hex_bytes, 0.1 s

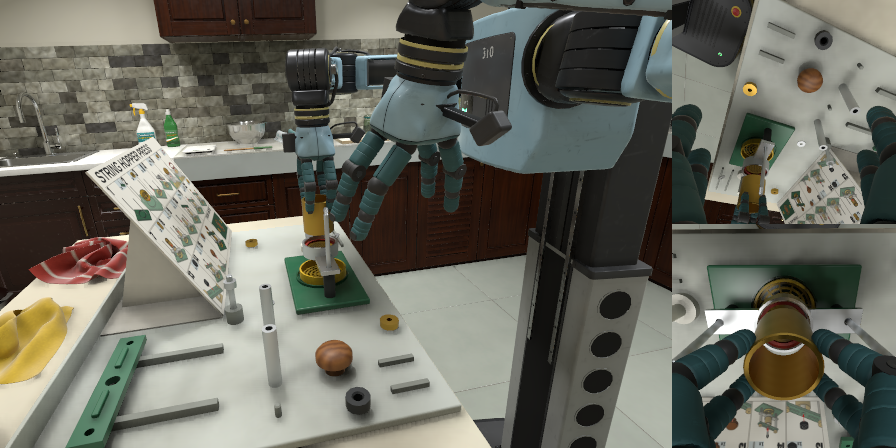R -42 198 683, 0 100 0, 22 0 -98, 38, tips 19 -27 130, 19 27 131, -19 28 131, -19 -28 131. L 63 126 404, -15 97 22, -83 0 -56, 112, tips 18 66 131, 19 -66 131, -19 -66 131, -19 66 131. Base. Camera 377, -1 34 94, 100 4 0

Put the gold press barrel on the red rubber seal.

7F47FC829800800800CB180080080080080080080080080080D7FF800800800800800800800000800800800800800800800800800800800800800800800
